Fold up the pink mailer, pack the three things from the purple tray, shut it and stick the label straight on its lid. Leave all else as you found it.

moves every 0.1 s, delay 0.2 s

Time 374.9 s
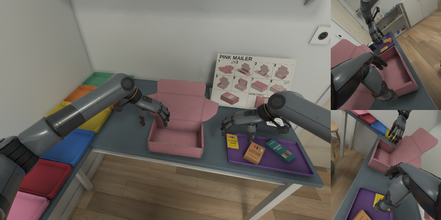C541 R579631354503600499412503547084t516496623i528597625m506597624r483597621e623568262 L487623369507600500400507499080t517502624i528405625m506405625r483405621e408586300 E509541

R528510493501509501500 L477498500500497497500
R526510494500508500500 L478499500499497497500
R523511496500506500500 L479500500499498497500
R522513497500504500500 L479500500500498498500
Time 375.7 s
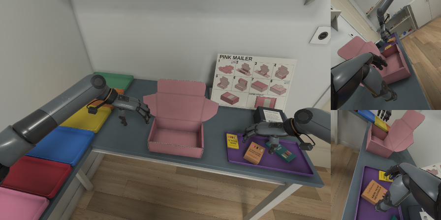C541 R601641350501600499423501564084t516496623i528597625m506597624r483597621e627569253 L468622369516599501402516491080t517502624i528405625m506405625r483405621e398586291 E509541

hold
hold
R500504500499500498500
R500508500498501497500
R500511499497501496500
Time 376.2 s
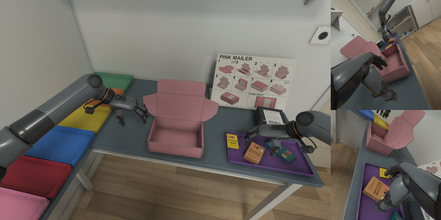C541 R601642350501600499423502564084t516496623i528597625m506597624r483597621e627569253 L468622369516599502402516490080t517502624i528405625m506405625r483405621e398585290 E509541

R500512500497501496500
R500513500497501497500
R500514499
R500513499
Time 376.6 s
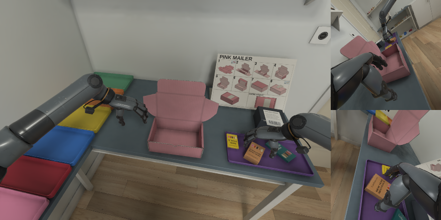C541 R602647350507600495425509565084t516496623i528597625m506597624r483597621e626571255 L468622369516599502402516490080t517502624i528405625m506405625r483405621e398585290 E509541

R500512500
R501506500
Re500497502
hold
